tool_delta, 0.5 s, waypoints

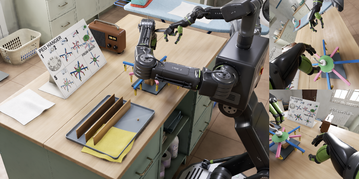R 218 990 1801, -26 86 -43, -93 -9 36, 38, tips 15 20 124, 24 73 125, 7 74 125, -9 40 66, -21 39 60. L 93 942 1604, -1 100 -1, -17 -1 -99, 52, tips 15 -13 124, 24 -80 125, 7 -81 125, -10 -40 66, -22 -39 59. Base. Camera 1162, 0 60 80, 100 0 0

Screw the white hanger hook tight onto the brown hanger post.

R500500501500500500501t500500500i500500500m500500500r500500500l500500499 L501499500500500396499t500500501m500500501r500500500l500500499 B500500500
